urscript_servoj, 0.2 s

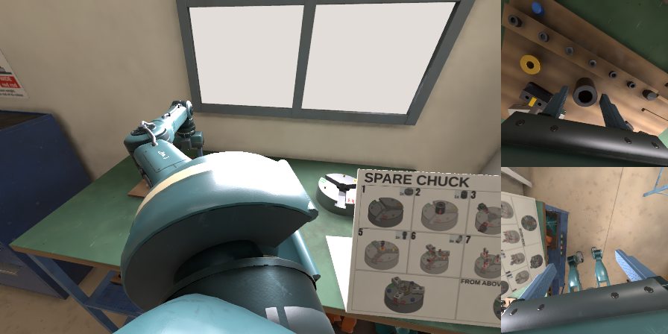R joints 107 18 -72 76 -79 115 -117, 475 -74 332, 0 0 -100, 0 -100 0, 110. L joints 103 123 -96 42 82 -88 3, -63 801 61, 1 1 -100, 99 -12 0, 59. Torso joints 362. Base. Head 80 34. Camera 45 87 489, 15 82 -56, 98 -18 0
servoj([1.8623, 0.3128, -1.2653, 1.3318, -1.3735, 2.0104, -2.0346]) # right
rq_move(0) # right
servoj([1.7955, 2.1405, -1.6748, 0.7334, 1.4309, -1.5328, 0.0520]) # left
rq_move(119) # left
set_torso([0.362])
set_base([0.000, 0.000, 0.0000])
set_head([1.3905, 0.5897])

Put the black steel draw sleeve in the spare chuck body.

rq_move(177) # left
set_head([1.3893, 0.5895])
